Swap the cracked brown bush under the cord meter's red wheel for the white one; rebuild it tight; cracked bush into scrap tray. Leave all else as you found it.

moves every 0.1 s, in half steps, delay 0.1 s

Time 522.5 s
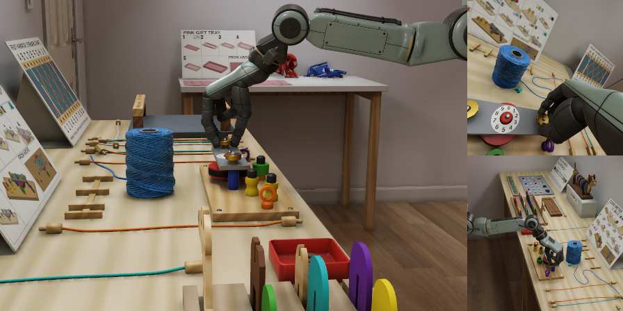C512 R494560559500600501406500534011t515541648i531573650m507567648r486551568e609506546

Rt505506499i499498499r500499501
R494508493t504505499i499498500m501502500r500499503
Rt504504499r500499504
Rt504506499i499499500m501501500r500499504
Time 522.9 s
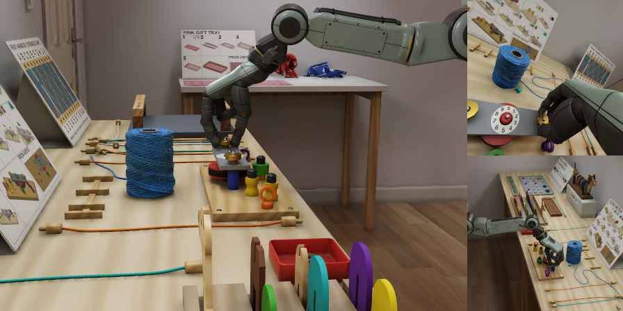C512 R494560559500600501406500534014t516539649i531574650m508569649r487550570e609506546

Rt504508499i499498500m500499500
Rt504512498i499496499m500497499r500500501
Rt504515496i499494498m500495498r500501498
Rt504512497i499496498m500497499r500501497
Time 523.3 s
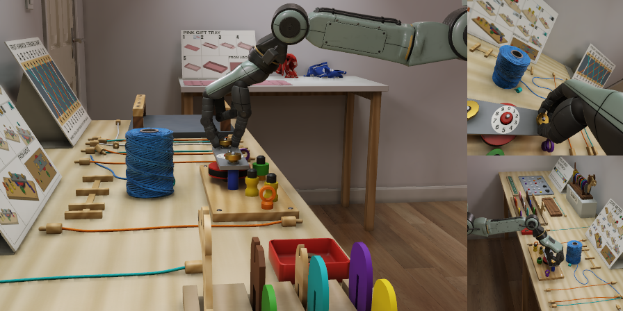C512 R494560559500600500406500534012t516540649i531574650m507569649r487550573e609506546

Rt504509498i499497499m501499500r500501497
Rt505507499i499498500
Rt505505499i499498500m501502500
Rt504506499m500501500r500499501
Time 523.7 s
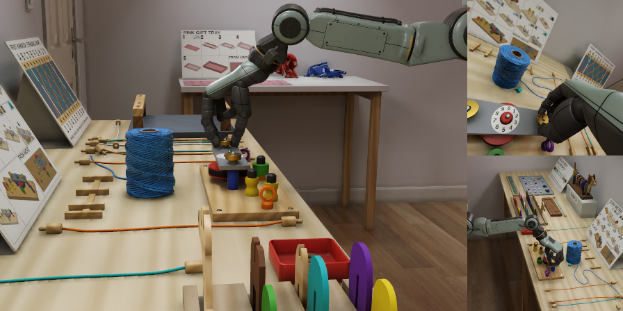C512 R494560559500600501406500534012t515540649i531574650m508568649r486551569e609506546

Rt504506499r500499502
Rr500499503
Rt504505499m501500500
Rt504506499r500500502
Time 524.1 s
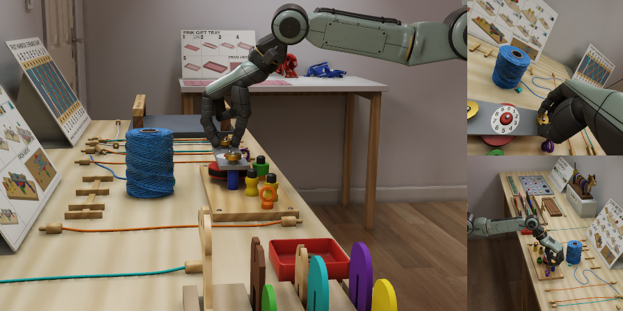C512 R494560559500600500406500534014t516539649i531574650m507570649r487550572e609506546

Rt504505499i499498500m501501500
Rt504508499m501499500r500499502
Rt504510498i499497499m500497499r500499500
Rr500500498
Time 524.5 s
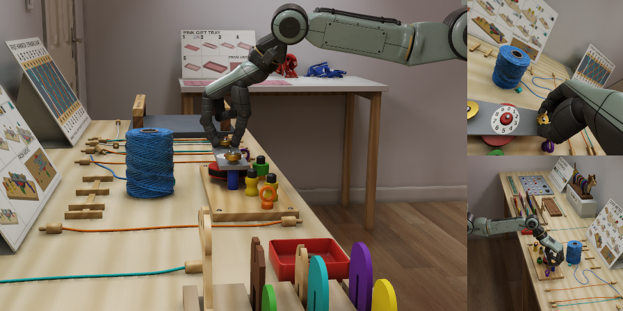C512 R494560559500600501406500534015t516538649i531574650m508570649r487549574e609506546

Rt504507498i499498499m501500500
Rt504506499m501500500r500501499
Rr500500501
Rt505510498i499497499m500498499
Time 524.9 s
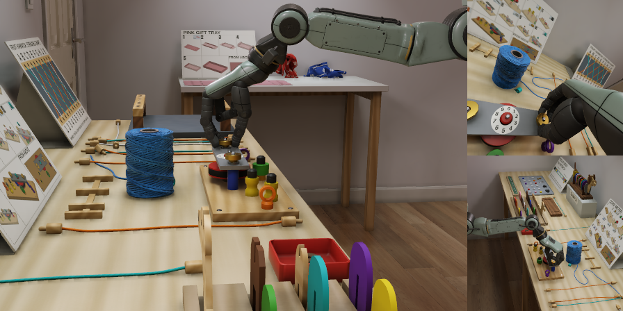C512 R494560559500600500406500534014t516539649i531574650m508570649r487550572e609506546

Rt505512497i499495499r500500499
Rm500497499r500501497
Rt504509499i499497500m501499500r500500498
R495506495t502502500i499500500m501501501r500499502
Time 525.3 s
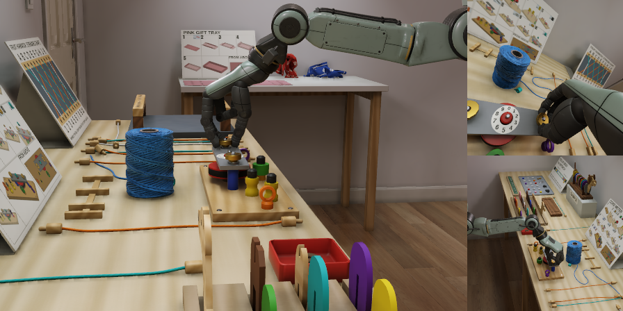C512 R494560559500600500406500534012t515540648i531574650m507568649r487550571e609506546

R495502495t502498500i500501499m500503500r500499504
Rt502498500i500502500m500504501r500499504
Rt502497500i500504500m500505500r500500503
Rt503498500i499504500m501504500r500500502
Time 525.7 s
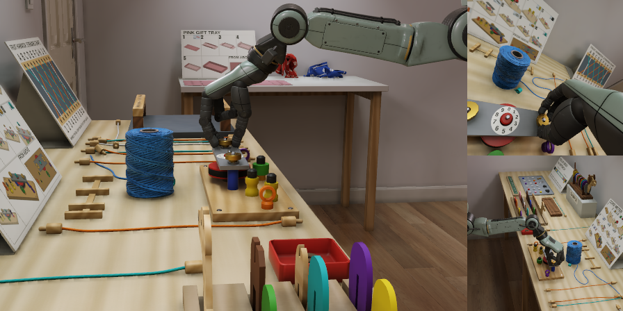C512 R493560559500600500406500534019t515536649i531576650m507572649r487549574e609506546

Rt503497500i500505500m501505500r500500502
Rt502495499i500507500m500507500r500500503
Rt502494499i500508500m500509500
Rt501495500r500500503
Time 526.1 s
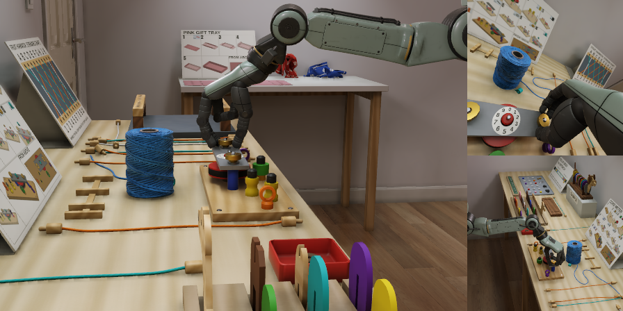C512 R493560558500600500406500534030t518532648i531583650m508579649r487549577e609506546

Ri500502500
Ri500499500
Rt501499500i500498500
Rt501500500
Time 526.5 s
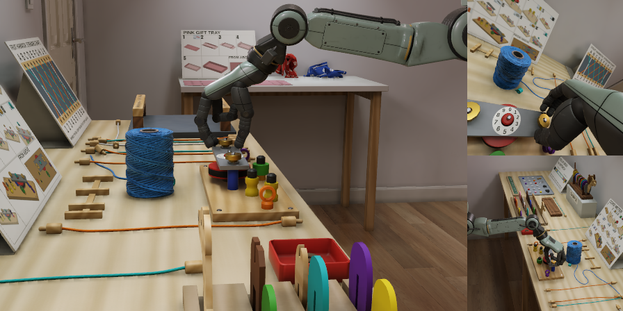C512 R493560558500600500406500534039t519527649i531586650m508585649r487549580e609506546

hold
hold
R500492500500502500500
R500482500
R498474499500502500500
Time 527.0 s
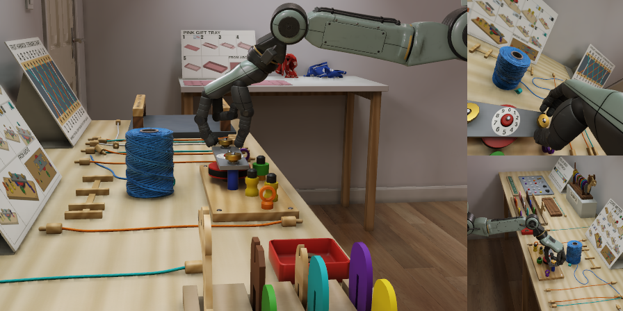C512 R493559558500600500406500534039t519527649i531585650m508585649r487549580e609506546

R496468499498504501500
R492466502494504502500
R490466503492504502500
R490474503492504502500
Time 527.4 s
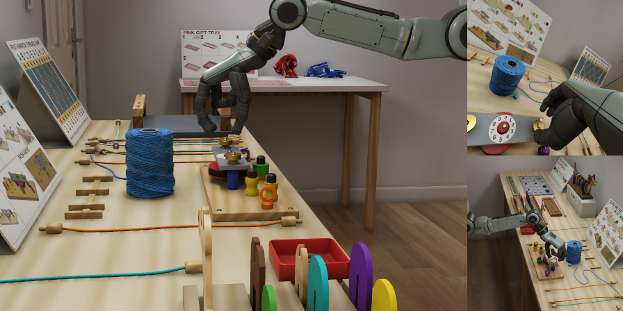C512 R492553558499600498407500536039t519527649i531585650m508585649r487549580e608506546

R492482500495504504500
R498492501
R500498500
hold
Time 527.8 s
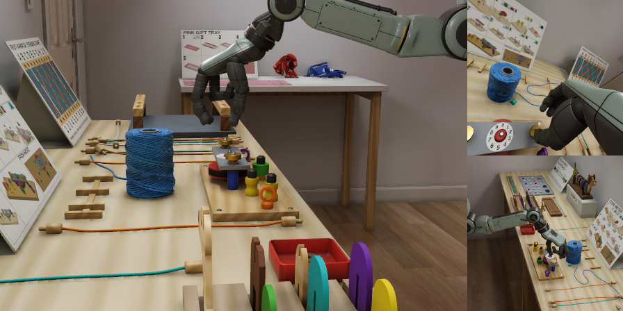C512 R491548558497600495408499539039t519527649i531585650m508585649r487549580e606505546

R500500500
hold
Rt500496501i499506502m500495498
Rt500484502i497519503m499481485
Rt500470501i493531501m499470463
Rt500466498i493532497m500473453
Rt501475497i493521496m501488462
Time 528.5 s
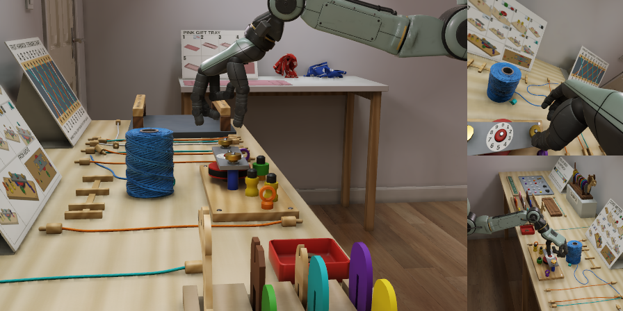C512 R491548558497600495408499539053t519512651i528604653m507565633r487549580e606505546

Rt500487497i495510497m501498477
Rm500500489
hold
Rt500505501i500498500
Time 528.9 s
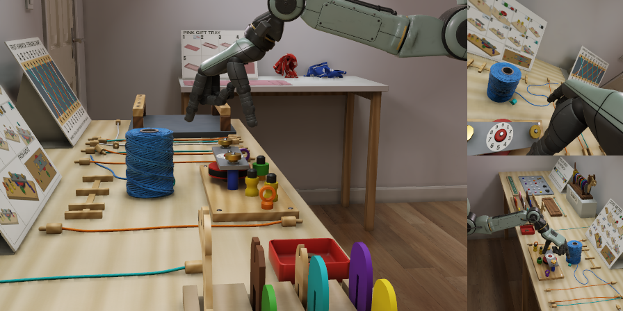C512 R491548558497600495408499539082t520488648i520625648m508553592r487549580e606505546

R495500497498500501500t500509501i500496501
R490500494496502501500t500512501i500493501
R486500494494504502500t500512500i500494500
R483500492494504502500t500511500i500493499
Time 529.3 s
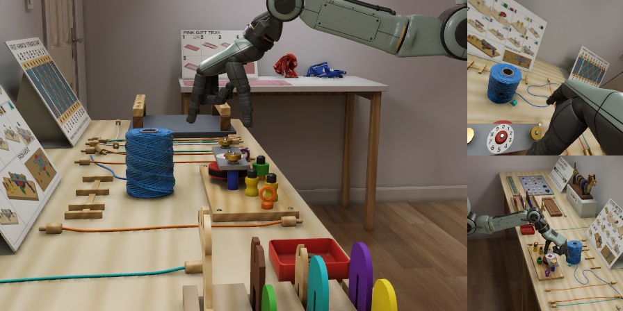C512 R490548558497600493408500540069t520496649i520616651m507552590r487549580e606505546

R478498489493504504500t500511500
R475498486493504504500t500511500i500495499
R473500487491504505500t500511500i500493500
R471500485491506505500t500511500i500491500
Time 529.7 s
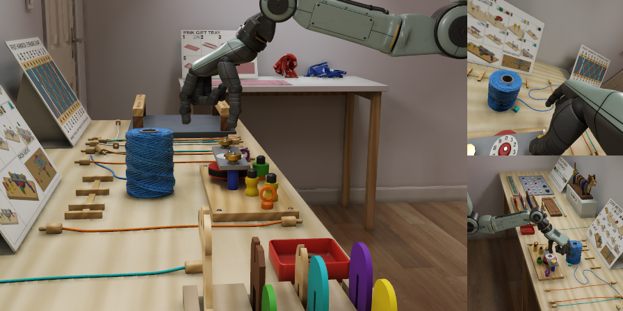C512 R486548556495599489409500542054t520508649i520609650m507552590r487549580e602504546

R471500485491506505500t500510500i500489500
R471500485490506507500t500509500i500489500
R473504485491506507500t500508500i500489500
R475510486493504504500t500508500i500489500
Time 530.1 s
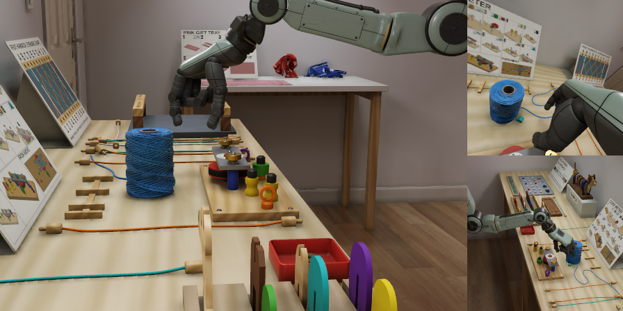C512 R479548552491598482411500546035t520521649i520598650m507552590r487549580e598503546

R478520489t500508500i500489500
R481526493t500502500i500495500
R484528494t500503500i500495500
R486530494t500501499i500497499m500501499
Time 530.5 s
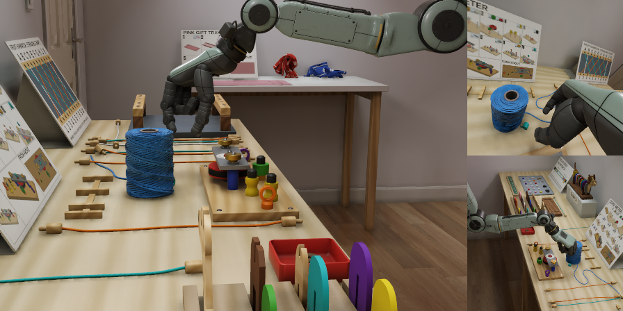C512 R473553549488597478412500548018t519531649i520584650m507552590r487549580e594502546

R486532494t500503499i500495499m501500497r500500497
R486532494t500501500i500497500m500501500r500499500
R488532493t500502500i500497500m500500499r500500499
R492532494m500500498r500500498
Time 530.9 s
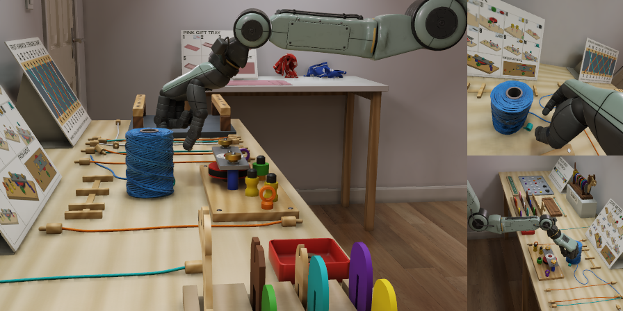C512 R469560547488597478412500548015t520533648i521580650m508552588r487549578e591501546

R494528493t500499500i499500500m500500501r500500501
R494526493i500501500
R496522495
R496520495
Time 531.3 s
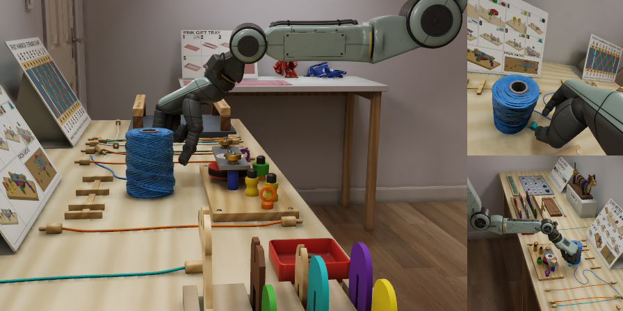C512 R468566546488597478412500548015t520532648i520580650m508552588r487548579e588500545

R496516495
R499512496
R499506498
hold
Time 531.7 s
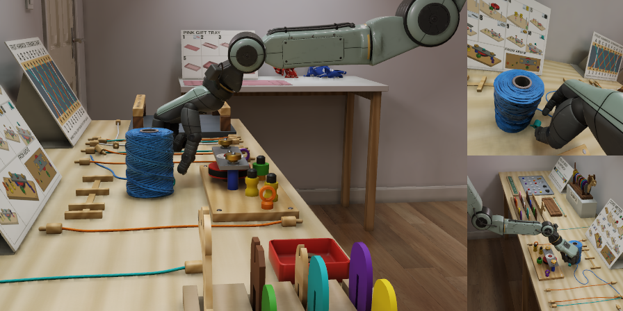C512 R467570545488597478412500548016t520532648i521580650m508552589r487548580e587499545

R500500500
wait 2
R500504500
R499508498
R501512496
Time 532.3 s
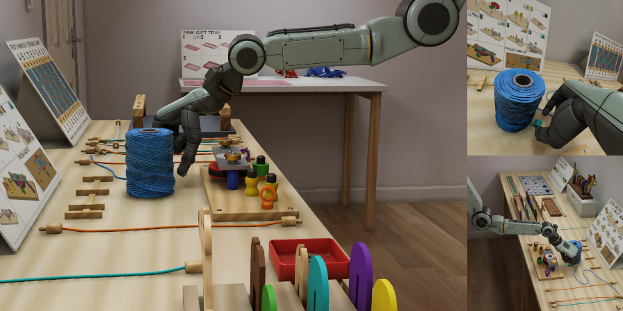C512 R467571545488597478412500548016t520532648i521580650m508552589r487548580e587499545

R501514496
R499514496
R499512496
R499510496
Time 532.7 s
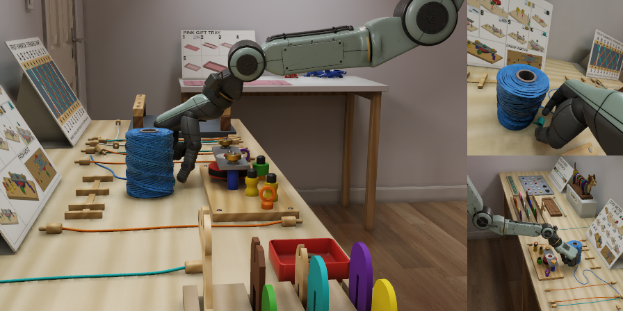C512 R467574544488597478412500548016t520532648i521580650m508552589r487548580e586499545

R499508498
R500506500
R500502500
hold
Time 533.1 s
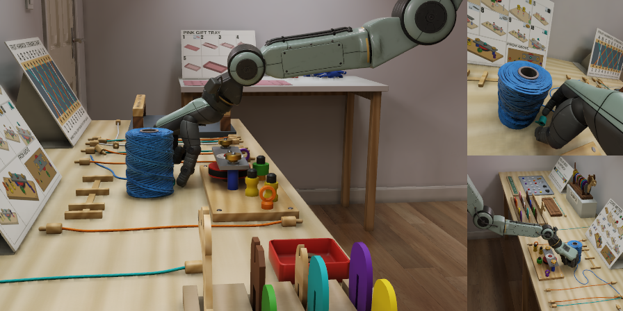C512 R467576543488597478412500548016t520532648i521580650m508552589r487548580e585498545

hold
Rt500503500i500498500
Rt500506500i500494500
Rt500509500i501491500
Rt500502500i500497500m500500499r500500499
Rt500498500m500500501r500501500
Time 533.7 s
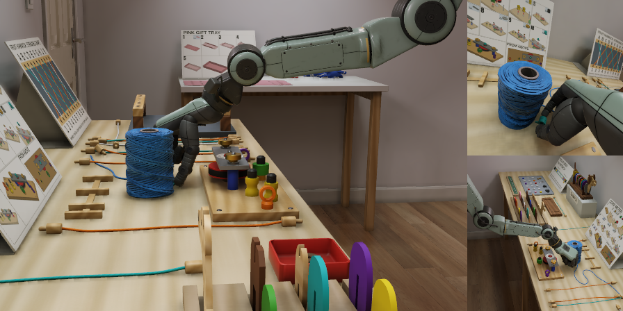C512 R467576543488597478412500548006t520538648i521574650m508552589r487548580e585498545

Rt500500501i500499500r500500501
Rt500503500i500497500m500500501r500500501
Rt500505500
Rt500504499i500497499m500500499r500500499
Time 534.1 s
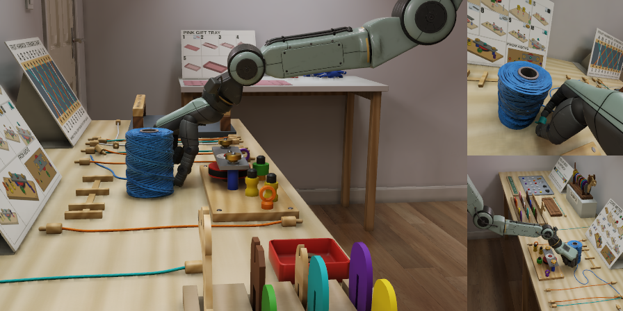C512 R467576543488597478412500548005t520539649i521572650m508552590r487548580e585498545

Rt500504499i500497499m500500496r500500497
Ri500496499r500500496
Rm500500496
Rm500500496r500500497
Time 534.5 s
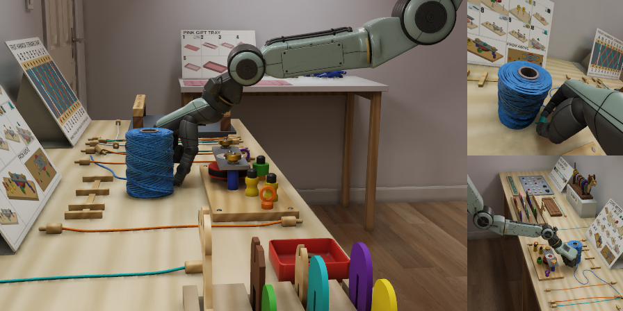C512 R467576543488597478412500548003t520541648i521571650m508553587r487549578e585498545

Rr500501497
hold
R500498500
R501494502
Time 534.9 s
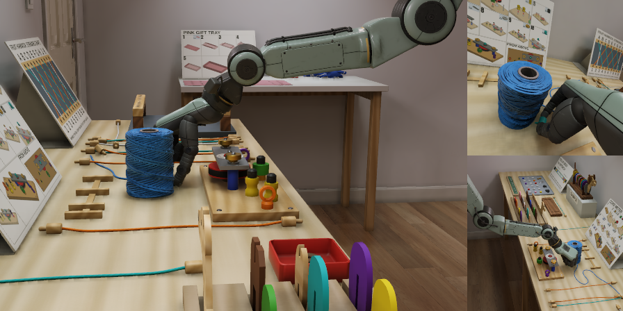C512 R467576543488597478412500548003t520540648i521571650m508553583r487549574e585498545

R501488504
R503486503
R502484501
R501482502
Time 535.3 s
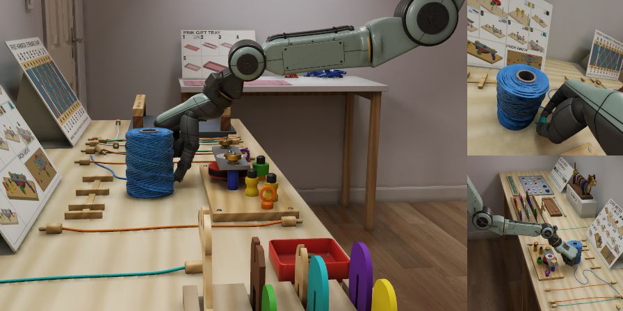C512 R467573544488597478412500548002t520540648i521571650m508553583r487549574e587499545

R501484504
R501488504
R501492502
R500496500
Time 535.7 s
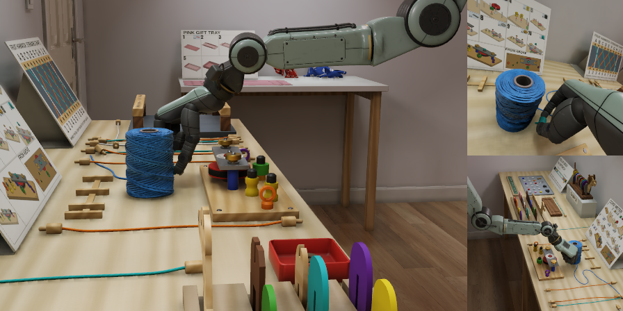C512 R467570544488597478412500548002t520540648i521571650m508553583r487549574e588499545

hold
hold
R503492503
R507482504
R510474506
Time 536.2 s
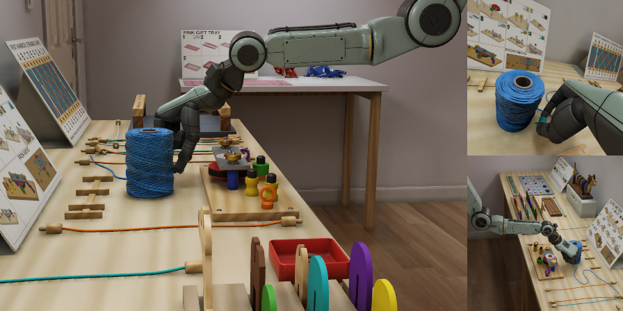C512 R468569544488597478412500548002t520540648i521571650m508553583r487549574e588500545

R510470507
R511464509
R513458509
R515454510
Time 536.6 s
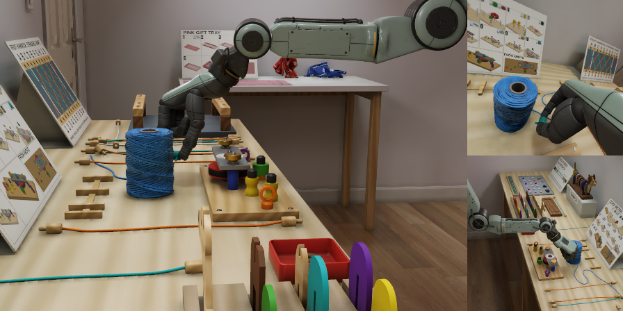C512 R470562546487597478412499548002t520540648i521571650m508553583r487549574e592501545

R517452508
R522454498500504500500
R531460483500506500500
R536468473499506498500
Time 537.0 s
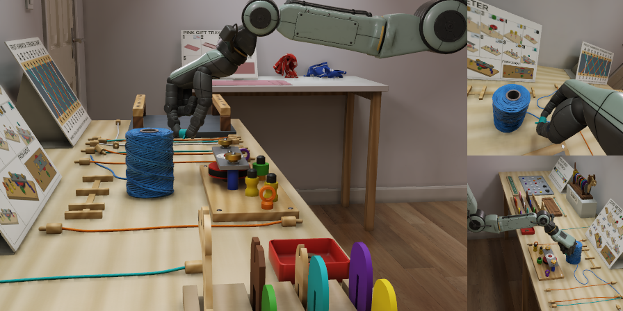C512 R474552547487597478413499549002t520540648i521571650m508553583r487549574e596503546

R540472466499506498500
R535476461500506500500
R529484457499508498500
R521494450499508498500
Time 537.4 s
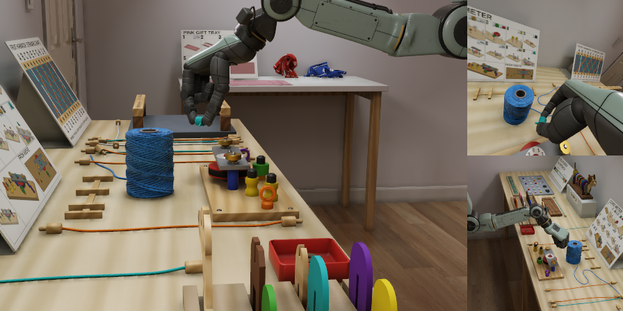C512 R482545542486597479415499553002t520540648i521571650m508553583r487549574e603505543

R515502444500508500500
R513506442500508500500
R511504443499508498500
R511504441499508498500
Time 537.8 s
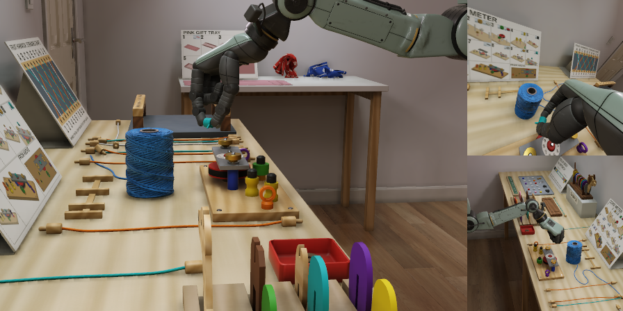C512 R486544529484597480420499559002t520540648i521571650m508553583r487549574e606505540

R511504441498510501500
R511506441498510501500
R511506441499508498500
R511506443499508498500
